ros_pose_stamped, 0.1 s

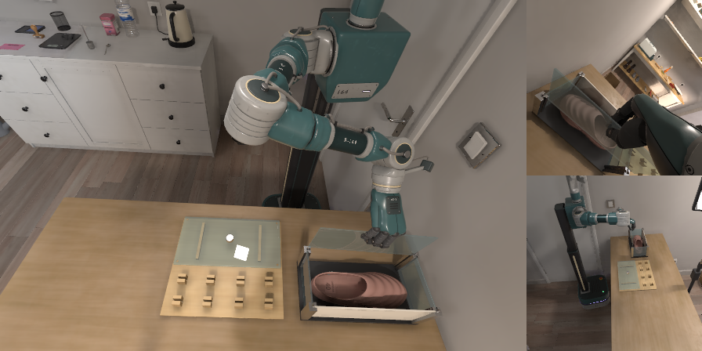R 509 -24 236, 4 -7 -100, 100 -2 4, 0, tips 16 41 124, 22 54 127, 5 52 125, -12 50 122, -27 49 109. Base. Camera 738 -377 802, -62 13 -77, 14 99 5
pose: {position: {x: 0.5087, y: -0.0236, z: 0.2364}, orientation: {x: 0.713, y: 0.700, z: -0.012, w: 0.039}}
gripper: {position: 0.0000}
thumb: {thumb_x: 0.0165, thumb_y: 0.0406, thumb_z: 0.1242}
index: {index_x: 0.0223, index_y: 0.0538, index_z: 0.1267}
middle: {middle_x: 0.0045, middle_y: 0.0522, middle_z: 0.1245}
ring: {ring_x: -0.0124, ring_y: 0.0502, ring_z: 0.1215}
little: {little_x: -0.0269, little_y: 0.0487, little_z: 0.1087}
base: {forward: 0.0000, left: 0.0000, turn_left: 0.000}

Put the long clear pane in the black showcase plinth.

pose: {position: {x: 0.5085, y: -0.0221, z: 0.2319}, orientation: {x: 0.712, y: 0.701, z: -0.014, w: 0.039}}
thumb: {thumb_x: 0.0179, thumb_y: 0.0786, thumb_z: 0.1022}
index: {index_x: 0.0182, index_y: 0.0285, index_z: 0.1145}
middle: {middle_x: 0.0047, middle_y: 0.0445, middle_z: 0.1203}
ring: {ring_x: -0.0119, ring_y: 0.0472, ring_z: 0.1202}
little: {little_x: -0.0269, little_y: 0.0483, little_z: 0.1085}
